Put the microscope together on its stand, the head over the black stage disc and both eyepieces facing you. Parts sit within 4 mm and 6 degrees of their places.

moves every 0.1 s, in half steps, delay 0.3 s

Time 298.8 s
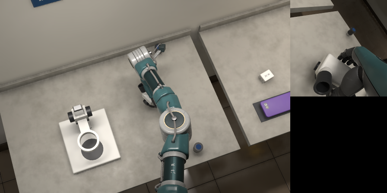C570 R520865389490599510568514428082t515498624i521595626m504595625r487596622l473596607e530786329

Rt500505500i500498500m500497500r500498500l500498501
R500496496503500499500t500507500i500495500m500495500r500495500l500496502
Rt500507500m500495500
Rt500507500i500495500m500495500r500495500l500496502
Rt500506500i500495500m500495500r500495500l500497501
Rt500506500m500495500r500495500l500494501
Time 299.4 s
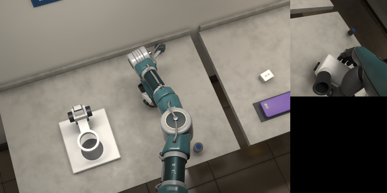C570 R521865389491599511568514428074t515503624i521592625m504592625r487592622l472593608e531786329

Rt500505500i500495500m500495500r500495500l500496500
Rt500505500i500495500m500495500r500495500l500498500
Rt500504500m500495500r500495500l499502499
Rt500504500i500495500m500495500r500495500l499503498
Rt500500501i500499500m500500501r500495500l499502498
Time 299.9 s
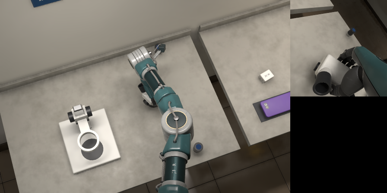C570 R520865389491599511568514428058t515511624i521585625m504584625r487585622l473583611e532786329

Rt501515498i500492499m500497499r500498500l499497498
Rt502531493i500485498m500493498r500496499
Rt504542487i499479496m500489497r501495499
Rt503540488m500489498
Rt503541487i499477496m500486498l500497500
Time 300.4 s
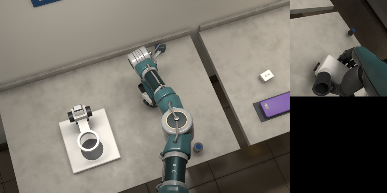C570 R521865389491599511568514428053t515514624i521581625m504582625r487581622l473581610e532786329

Rt503540487r500494499
Rl500497500
R500494496m501487497l501497500
R500482496500500500500
R498468495500498500500
R496454494500490500500
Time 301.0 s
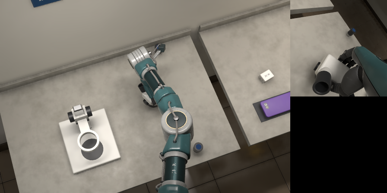C570 R521865389491599511568514428051t516516624i520581625m503581625r487581621l472579609e532786329

R493450491500480500500e523466503
R490450487500470500500t500540487i500476496
R489454489500466500500
R489460491500466500500
R490468492500470500500
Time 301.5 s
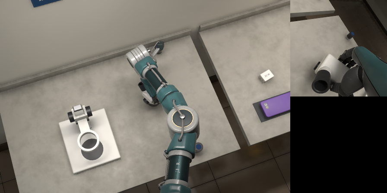C570 R520859389491599509573513433050t517516624i520582625m504581625r487580621l473578609e537782329

R490474492500478500500
R494480493500484500500
hold
Rt499541486r501495500l500498500
hold
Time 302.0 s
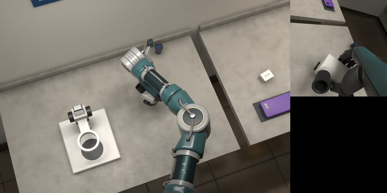C570 R518851387488599506589513456050t517516624i520581626m504581625r487580621l473578609e543776328

hold
R494484493502494501500
R491478490503488499500
R486470486501480498500
R480466481498474499500
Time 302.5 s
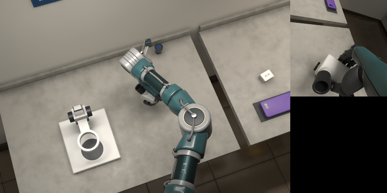C570 R517850387488599506590514459050t516516624i520581626m504581625r488580622l473578609e544775328

R472458478500468500500e512468498
R471454475500464500500
R469454475500462500500
R466456471500462500500
R464456472500464500500
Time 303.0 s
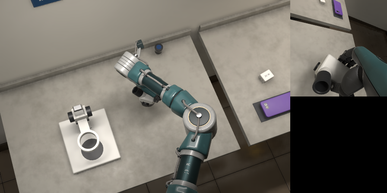C570 R513844383487599504597513478050t516516624i520581626m504581625r488580622l473578609e547770328

R465456470500464500500
R463458470500462500500
R463458470500462500500
R461458469500462500500e501476498
R460460466500462500500e499472497
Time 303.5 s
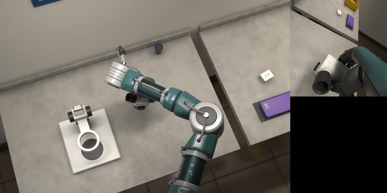C570 R505834377487599500598513512050t516516624i520581626m504581625r488580622l473578609e551763326

R460462466500462500500e499474497
R460462466500464500500e501482498
R458464466500464500500e498484499
R457466463500462500500e496480498
R457466463500462500500e496482498
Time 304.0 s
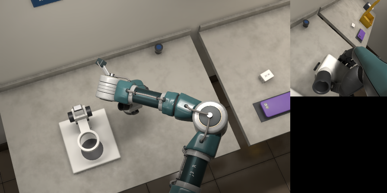C570 R495826369488599495588513545050t515516624i520581626m504581625r488580622l473578609e551757325

R457468463500462500500e496482498
R456470465502462501500e496482498
R456472465502462501500e489484500
R459472464500464500500e494486500
R459474464500462500500e489488500
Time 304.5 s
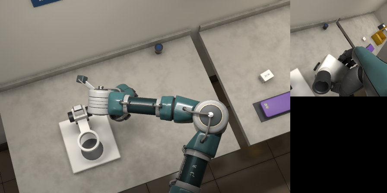C570 R484818360490599492568513572050t515516624i520581626m504581625r488580622l473578609e550753325

R459478464500462500500e489486500
R459480464500462500500
R460482466500462500500
R462484467500462500500t499541486i501477495r500494499
R463488468500464500500
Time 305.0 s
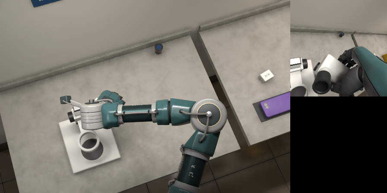C570 R473813351493599490539512591050t515516624i520581626m504581625r488580622l473578609e548749325

R465490469500464500500
R467494469500462500500
R468498472500462500500e502502501
R471502475499462502500e503502499
R477504478500464500500e504506500
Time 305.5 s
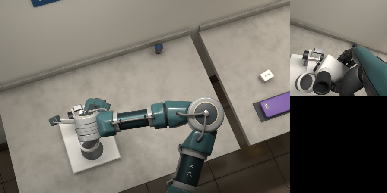C570 R464812343497599488506512599050t514516624i522581625m504581625r488581622l473579609e546748326

R483508482500468500500e511514500
R488512487500474500500e509512499
R491516490500482500500t502541486i499478496l500496501e506512500
R494518493500490500500e504512502
R497510497e502508501
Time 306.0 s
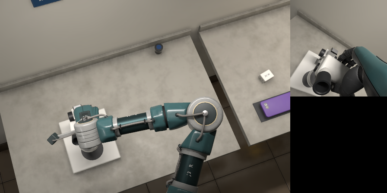C570 R458814337501599488473512596050t514516624i522581625m504581625r487581622l473579609e546750326

Rl500498500e504504500
R499492497502500501500
hold
R497492497500500500500
hold
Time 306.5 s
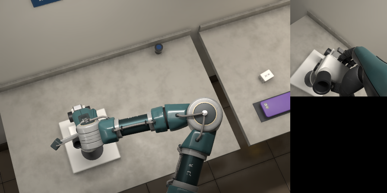C570 R457818336502599488464512593050t515516624i521581625m504581625r487581622l473578609e547753327

R496494498
R500498496499502502500
R500504494501504503500
R500508496
R497510497
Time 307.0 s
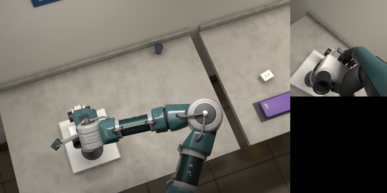C570 R457818336501599488464512593050t515516624i521581625m504581625r487581622l473579609e547753327

R497510497e497506501
R497508497500500500500e502506501
R498502499e504504500
Re503498499
R499492497
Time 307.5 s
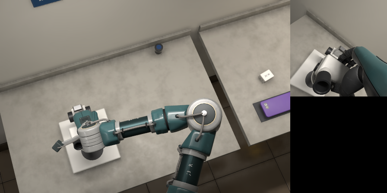C570 R457822336500599488466511593050t515516624i521581625m504581625r487581622l473579609e547756327

hold
R497494497
R499502497499500502500t503541486m500486496
R499514497
R501524498
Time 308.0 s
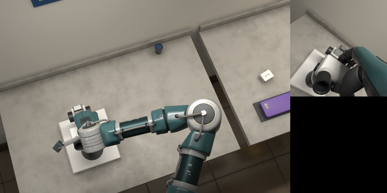C570 R457823336500599488466511593050t515516624i521581625m504581625r487581622l473579609e547756327

R498528499
R496524498e495510502
R494518498
R496512498
R497516497t501532492i499483498m501490498r500496500
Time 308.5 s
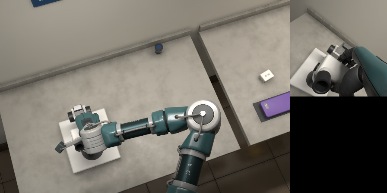C570 R457829336499599488466511593050t515516624i521581625m504581625r487580621l473578609e547760327

Rt500511499i500494500m500497500r500499500l500499500
R499502497t501500500i500501500m500501500r500501500l500501500
Rt500499500i500501500m500501500r500502500l500502500
Rt500499500i500502500m500502500r500502500l500503500
Rt500499500i500503500m500503500r500503500l500503500
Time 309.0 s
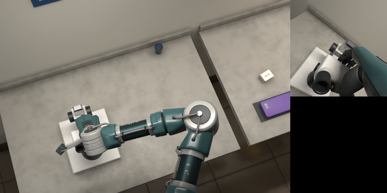C570 R457834336499599488466511593051t515515625i521581626m504581625r487580622l473578609e546762328

Rt500495499i500506500m500506500r500506500l500506500
Rt500488499i500511500m500511500r500511500l500510499
Ri500510500m500510500r500510500l500510499
Rt500493500i500505500m500505500r500505500
Rt500499501i500499500m500499500l500503499
